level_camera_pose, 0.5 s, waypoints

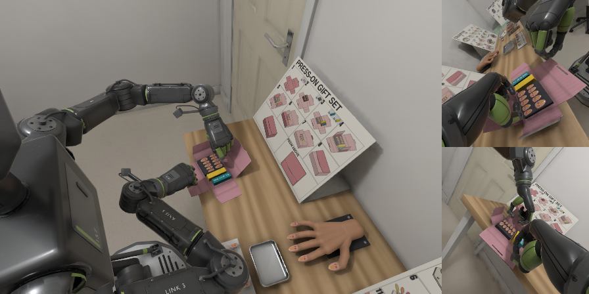R -114 707 440, 32 91 27, 64 -42 65, 0, tips 17 42 106, 19 50 108, 7 45 64, -10 42 57, -22 42 51. L -23 707 543, 5 99 -10, -45 11 89, 8, tips 17 -31 106, 17 -65 108, 6 -43 74, -10 -40 66, -21 -39 60. Base. Camera 1548, -1 77 64, 100 2 0
R471677360532591527564458565000t500500500i500500500m500500500r500500500l500500500 L494677386505599490455511589008t500500500i500500500m500500500r500500500l500500500 B500500500

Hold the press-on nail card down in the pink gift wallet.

R470678360532591527571458556000t504519486i504483487l500500501 L494679386505599490455511589000t500496500i501510500m499500500
